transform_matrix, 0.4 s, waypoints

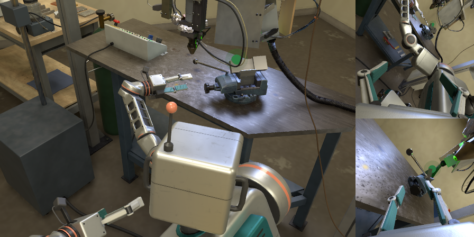R 697 -595 90, -40 -91 -11, -37 5 93, 62. L 407 57 108, 7 -93 -36, -71 -29 64, 144. Camera -75 417 889, 49 -61 -62, -77 -63 1
right matrix: 0.839 -0.371 -0.398 0.697 -0.409 0.053 -0.911 -0.595 0.360 0.927 -0.107 0.090; gripper: 0.062
left matrix: 0.697 -0.714 0.067 0.407 -0.213 -0.294 -0.932 0.057 0.685 0.635 -0.357 0.108; gripper: 0.144

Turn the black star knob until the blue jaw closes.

right matrix: 0.834 -0.317 -0.452 0.670 -0.471 0.020 -0.882 -0.593 0.289 0.948 -0.133 0.079
left matrix: 0.697 -0.714 0.067 0.406 -0.212 -0.295 -0.932 0.057 0.686 0.635 -0.357 0.109
